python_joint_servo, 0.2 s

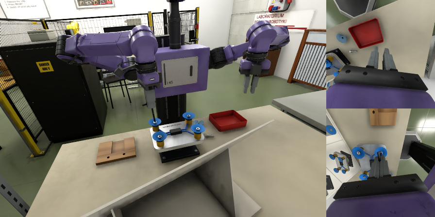R joints 142 55 61 119 -24 -110 -8, 402 -204 995, 1 0 -100, -98 -19 -1, 5. L joints 129 62 74 123 -25 -118 72, 389 215 980, 0 0 -100, 47 88 0, 17. Torso joints 630. Camera 898 -252 1254, -85 16 -49, 22 97 -7
right.servo_j([2.475, 0.966, 1.067, 2.085, -0.413, -1.926, -0.143])
right.gripper.move(0.005)
left.servo_j([2.250, 1.082, 1.291, 2.151, -0.439, -2.066, 1.258])
left.gripper.move(0.017)
torso.move(0.630)

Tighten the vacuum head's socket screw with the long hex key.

right.servo_j([2.565, 0.938, 0.967, 2.101, -0.397, -1.860, 0.295])
right.gripper.move(0.000)
left.servo_j([2.250, 1.081, 1.291, 2.149, -0.438, -2.067, 1.257])
